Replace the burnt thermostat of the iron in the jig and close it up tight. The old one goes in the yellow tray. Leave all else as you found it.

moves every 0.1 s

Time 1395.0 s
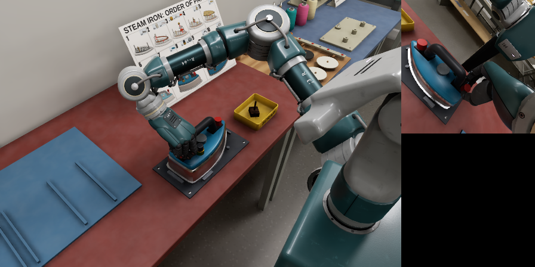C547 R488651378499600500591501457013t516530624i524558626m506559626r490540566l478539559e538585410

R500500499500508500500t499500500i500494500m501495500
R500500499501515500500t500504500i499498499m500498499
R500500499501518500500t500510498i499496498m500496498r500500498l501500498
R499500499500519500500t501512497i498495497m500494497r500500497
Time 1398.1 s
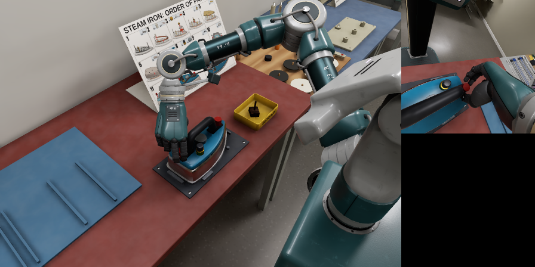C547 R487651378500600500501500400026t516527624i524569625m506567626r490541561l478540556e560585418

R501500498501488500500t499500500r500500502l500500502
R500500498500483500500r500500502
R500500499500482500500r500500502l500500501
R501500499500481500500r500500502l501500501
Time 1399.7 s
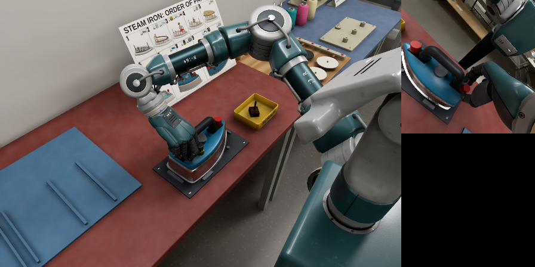C547 R488650377499600500588501453025t515527624i524567625m506567626r490540566l479539560e539586411

hold
hold
hold
Rt500504500i500496500m500494499
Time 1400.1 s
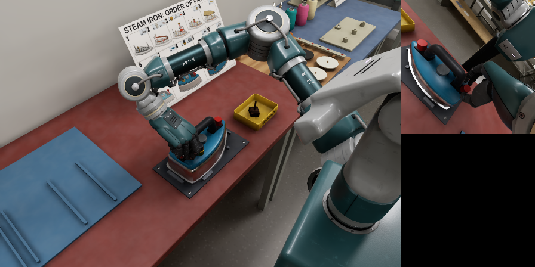C547 R488650378499600500591501458025t515527624i524567625m506567626r490540566l479539560e538586410

hold
Rt500504500i500496500m500494499
Rt500499500i500496500m500496500
Ri500496501m500496501
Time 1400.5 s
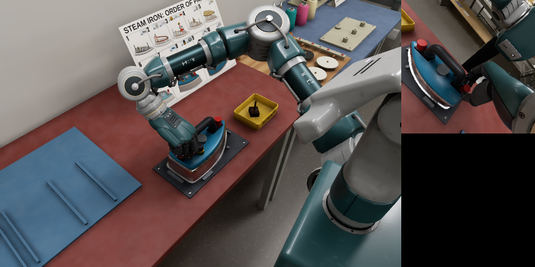C547 R488650378499600500591501458017t515528625i524561625m506560625r490540566l479539560e538586410

Ri500496500m500501500
R500500499500504500500i499495500
R499500499500511500500i499494500e504498502
R499500499500517500500t500503500i499499500m500499500
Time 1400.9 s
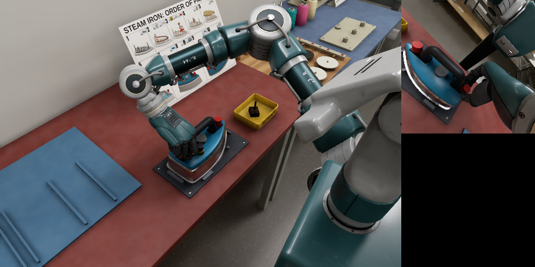C547 R488650378499600501586501448017t515528624i524558626m506561625r490540566l479539560e539586411

R499500499500519500500t501507498i499498498m500496499r500500499l500501498
R499500499500519500500t501508498i499497498r500500497l501500497
R499500498500518500500t501505499l501500497
R499499498500518500500t500505499i499495499m500496499r500500497l501500497
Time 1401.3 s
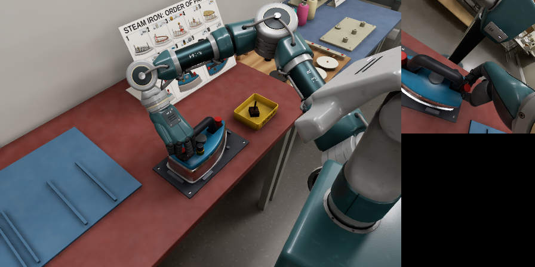C547 R488650378500600501568500427014t515531624i524558626m507560625r490540563l479539557e543586413

R499499499500518501500t500506498i499495498r500500497
R499499499500518501500t500508498i499494498m499495498l500500498
R499499498500519500500t501508498r500500497l500500498
R499499498500519500500t501509498i499493498m499494498l500501498e514497504
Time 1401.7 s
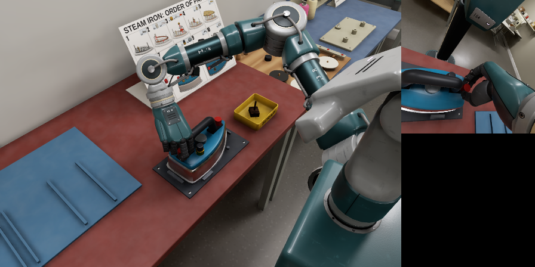C547 R488650378500600501545500411012t515532624i524558626m506559625r490540560l479539554e548586415

R499499498500518501500m500495498r500501497l500501498
R499499498500518501500l500501498
R499500499500519500500
R499500499500519500500r499501499l500501499
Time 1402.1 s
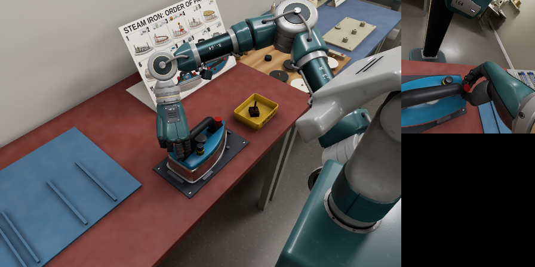C547 R487650378501600500518500402012t516532624i525558626m506559625r490541557l479541552e555585417

R499500498500518501500
R499500499500514501500
Rt500509497r500501499
R499500499501502500500
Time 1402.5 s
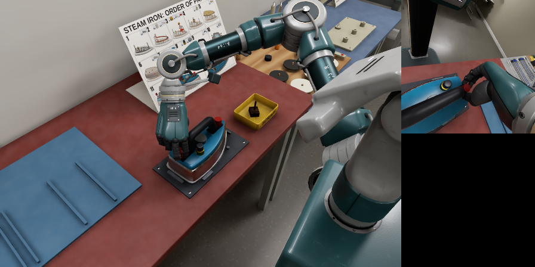C547 R487650378500600500502500400012t516531624i525558626m506558625r490542556l478541551e560585418

hold
hold
R500500499500500500500
hold
hold
hold
R500500499500500500500
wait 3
Rt500506498i498495498m500498499
Rt500502500i499499500m500499500
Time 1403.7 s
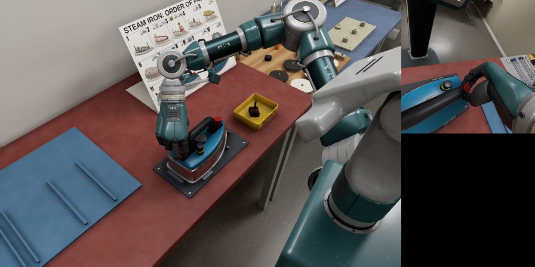C547 R488650378501600500501500400012t515531624i524558626m506559625r490542556l478541551e560585418

Rt500499500i500501500m500501500
Rt500498500i500501500m500501500
Rt500497500i500502500m500502500
Rt500497500i500502500m500503500
Rt500497500i500504500m500505500
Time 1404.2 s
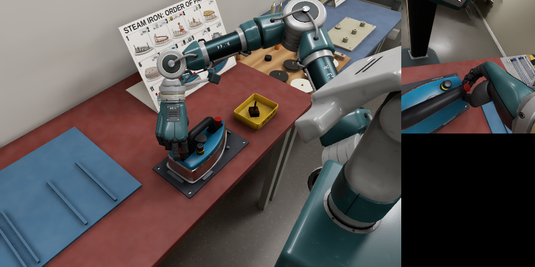C547 R487651378501600500501500400017t515529624i525561626m506561625r490543556l479541551e560585418

R501499498t500499500m500503500
Rt500501500
Rt500501500i500504499m500502500r500498504l500499504
R500500499500498500500t500500501r500499505l501498505
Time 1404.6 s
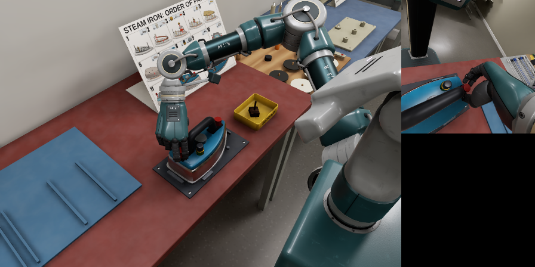C547 R487650378501600500501500400022t515528624i525565626m506565625r490542557l478541552e560584418

R500500499501491501500i499502500r500500506l501498505
R500499499501484501500t500499500m500501500r500499506l501499504
R500499498500481500500l500500503
R500500498500481500500
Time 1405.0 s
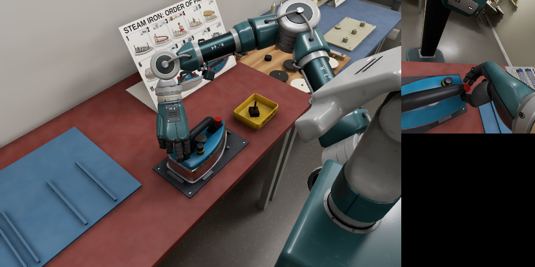C547 R487650378500600500521501402024t515527624i524567626m506566625r490540565l479539558e555585417

R500500499500482500500r500500501l500500501
R501500499500482500500
R501499498500482500500
R501499498500481500500
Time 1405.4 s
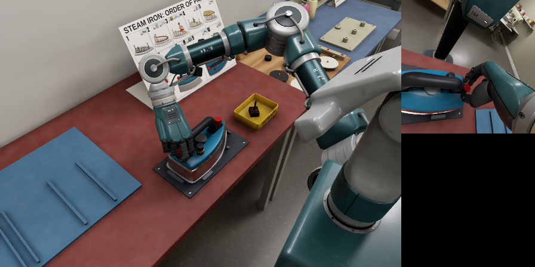C547 R488650378499600500547500412025t515527624i524567626m506566625r490540566l479539559e549586416

R500500498501481500500
R500500499501482500500
R500499499500482500500e487498493
R501499499500482500500
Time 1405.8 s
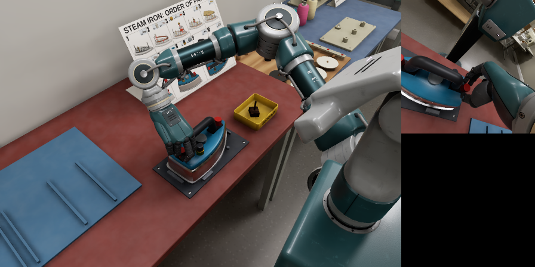C547 R487650378499600500570501428025t515527624i524567626m506566625r490540566l479539559e543586413

R501499498501482500500
R501500499501482500500
R501500499500482500500
R501500499500483500500
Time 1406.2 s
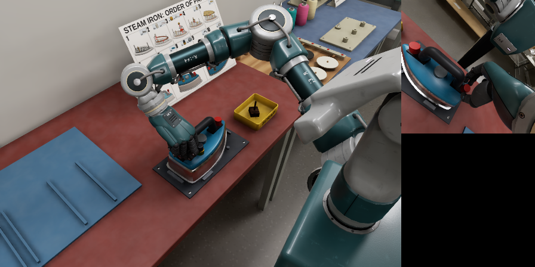C547 R488650378499600500587501450025t515527624i524567626m506566625r490540566l479539559e539586411

R501500498500490499500
hold
R500499499
hold
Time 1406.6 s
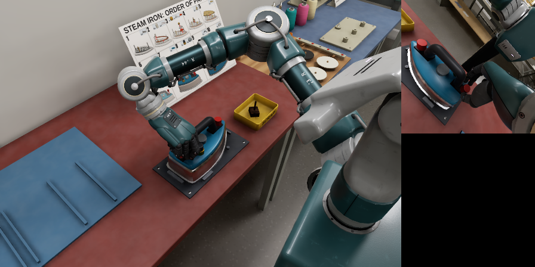C547 R488650378500600500591500458025t515527624i524567626m506566625r490540566l479539559e538586410

Rt500502501i500496500m500498501
Rt500504501i500495500m500496501
Rt500505500i500494500m500495500
Rt500501500i500494500m500494500
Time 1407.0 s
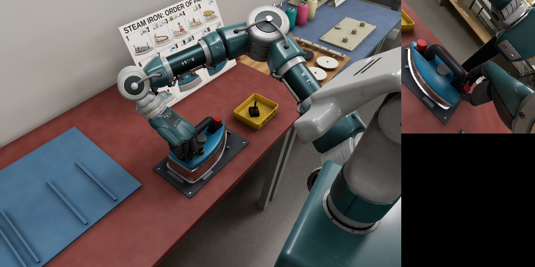C547 R488650378500600500591500458018t515529625i524562626m506563626r490540566l479539559e538586410

Ri500494500m500494500
Ri500494500m500495500
Rt500506499i499498499m500498499
Rt501511497i499496498m500497498r500500498l501500499
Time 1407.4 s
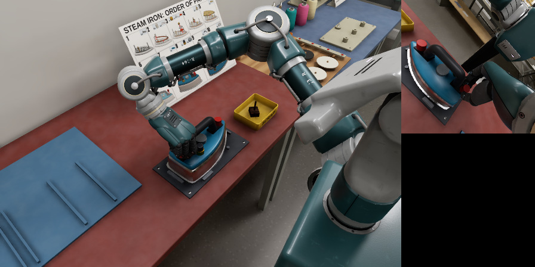C547 R488650377500600500591500458012t515530625i524556626m506557626r490540566l478539559e538586410

Rt501515496i499495497m500495497r500500497l501500497
Rt501511497i499495498m500495498r500500497
R501500498501501500500i499496499r500500497l501500497
R500500498501508501500t501510498r500500497
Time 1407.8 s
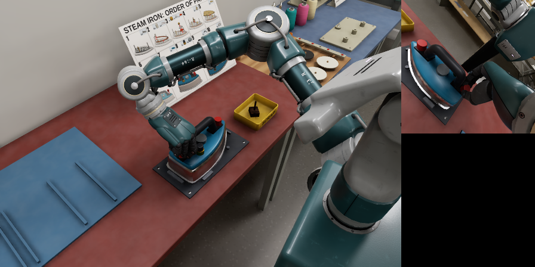C547 R488650378500600500590500457007t515534624i523554624m506558625r490540562l479539556e538586410

R500500498500515501500t501510497r500500497l501501498
R499500498500518500500t500511497i499496499r500500497l500500498
R499501498500519500500l500500498
R499501498500519500500r500501497l500500498
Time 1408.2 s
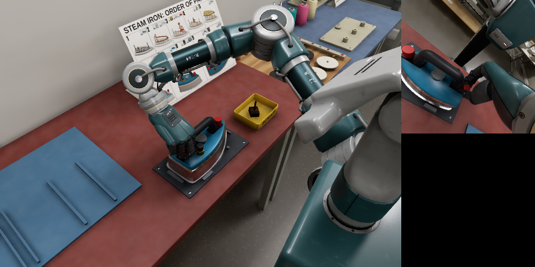C547 R488650378499600500577501436007t516535624i523554625m506558626r490540559l479539554e541587412

R499501498500519500500e511498505
R499501498500518500500
R499501498500518501500t501510497m499493497r499501499l500501499
R499501498500519501500
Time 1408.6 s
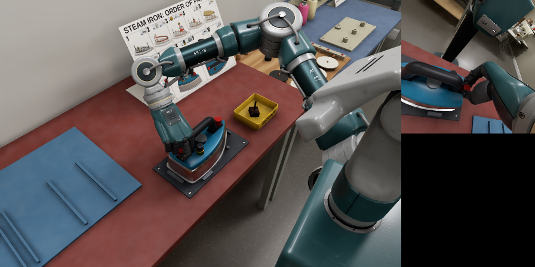C547 R488650378500600500556500417007t516535624i523554625m506558626r490541557l479540552e546586415

R499501498500519501500
R499501499501518500500m500495497r500502499l500501499
R499500499500518500500
R499500499500519500500
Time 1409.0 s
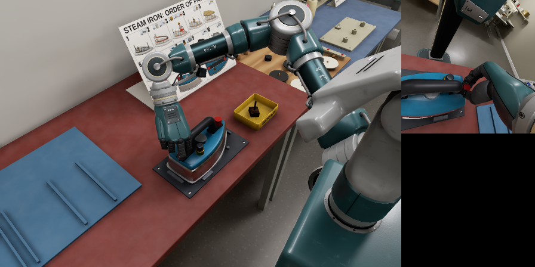C547 R487650378500600500531500405006t516535624i524555625m506558625r490543556l479541551e553586417

R499500499500519501500
R499500498501518501500
R499500498500517501500
R499500499500510500500
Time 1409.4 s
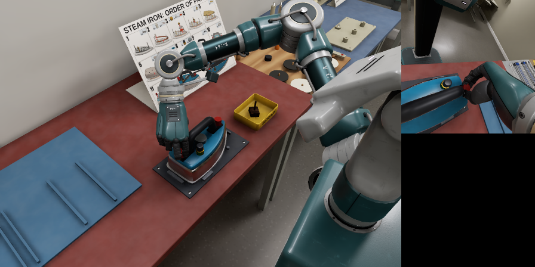C547 R487650378500600500505500400006t516535624i524555625m506558625r490543556l478541551e559585418

hold
hold
R500500499500500500500
Rt499509497i499494497m500495498l500501500
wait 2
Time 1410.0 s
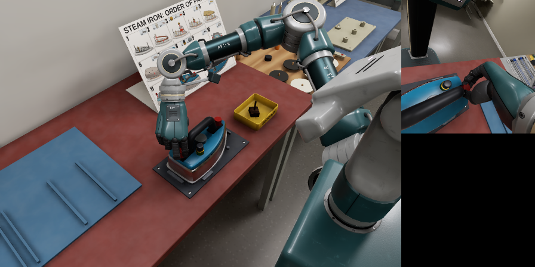C547 R487650378501600500501500400006t516535624i524555625m506558625r490543556l478542551e560585419

R500500499500500500500
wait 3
Rt500508497i498495498
Rt500504499i499498499m500498499
Rt500499500i501500500m500501500
Rt500499500i500501500
Rt500498500i500502500m500502500
Rt500498500i500502500m500503500
Rt500496500i500504500m500504500
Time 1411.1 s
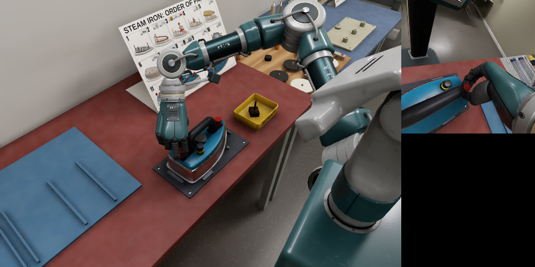C547 R487650378501600500501500400012t516533624i525558625m506561625r490543556l478542551e560586419

R501499498t500494500i500509500m500506500r500498504l500498504
Rm500505500r500499503l500499503
Rr500498506l501498505
Rr500498506l501499505
